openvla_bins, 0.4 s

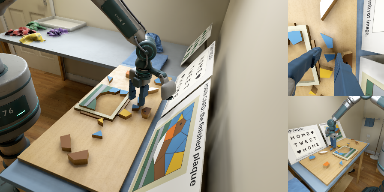R -14 28 811, -9 81 58, 75 43 -50, 42. Camera 554, 9 -81 -58

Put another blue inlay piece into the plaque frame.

127 130 129 129 125 127 120
